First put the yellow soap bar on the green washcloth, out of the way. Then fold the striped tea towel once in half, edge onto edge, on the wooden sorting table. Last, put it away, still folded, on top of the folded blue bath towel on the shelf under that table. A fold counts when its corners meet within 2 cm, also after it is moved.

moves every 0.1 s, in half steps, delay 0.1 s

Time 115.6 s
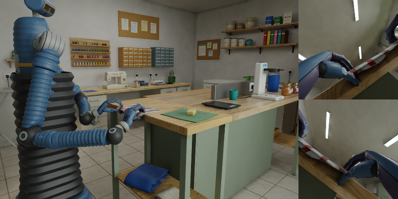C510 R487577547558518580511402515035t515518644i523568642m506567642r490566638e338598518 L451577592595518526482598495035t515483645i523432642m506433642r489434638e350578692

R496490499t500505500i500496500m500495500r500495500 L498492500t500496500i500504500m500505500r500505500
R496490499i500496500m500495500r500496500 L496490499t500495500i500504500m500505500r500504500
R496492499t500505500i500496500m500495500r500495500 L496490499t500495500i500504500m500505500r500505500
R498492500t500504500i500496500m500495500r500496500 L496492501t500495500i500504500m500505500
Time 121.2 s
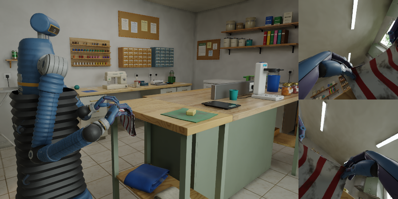C510 R472569524570521568516402514001t515535644i524551643m506552644r489545638e339632536 L449569577597524496476597498001t515465643i524447643m506450644r489452639e353608694

hold
hold
hold
hold
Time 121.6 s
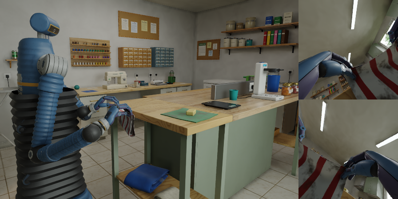C510 R472569524570522568517402514001t515535644i524551643m506552644r489545638e338632536 L448570577597524496476597498001t515465643i524447643m506450644r489452639e352608694

hold
hold
hold
hold
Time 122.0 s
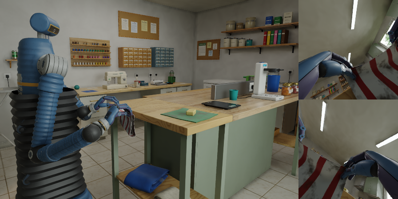C510 R472569524570522568517402514001t515535644i524551643m506552644r489545638e338632536 L448570577597524496476597498001t515465643i524447643m506450644r489452639e352608694

hold
R499514496497502506500e478492476 L503520496498504502500
R499536492496504509500e452482449 L507544493497506504500
R502558488493504515500e428466416 L512572490497510506500
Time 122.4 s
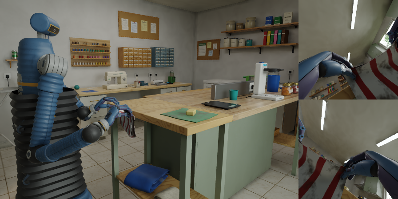C510 R472572523570524567519403515001t515535644i524551643m506552644r489545638e337631535 L449573576597524494475597498001t515465643i524447643m506450644r489452639e352608694

R503572484492506521500e421452399 L519592487496512509500
R503580482492506523500e437456422 L523602486494514511500
R505586483492508523500e461472458 L521606487494514511500
R507584485490508523500 L519606493494514511500
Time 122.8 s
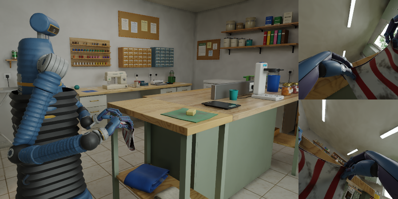C510 R473589520568538563534408519001t515535644i524551643m506552644r489545638e322623517 L453593573594530485469595497001t515465643i524447643m506450644r489452639e349609695

R506584489490506525500 L520604500494514513500e491504505
R509582495490506525500 L517596507493512515500e495502507
R510582500490508523500 L516588513493506519500e491504505
R511582508493506519500 L513578517491502529500e484510497
